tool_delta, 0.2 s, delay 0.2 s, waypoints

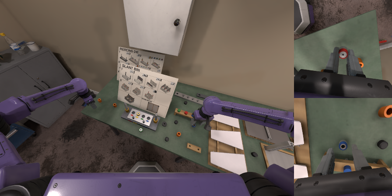R 324 614 273, 0 100 0, -100 0 4, 44. L -391 607 405, 0 100 0, -61 0 79, 22. Base. Head 0 52. Camera 672, 0 79 62, 100 0 0

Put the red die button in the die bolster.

R500500500500500500500 L471439490500500513478 B500500501
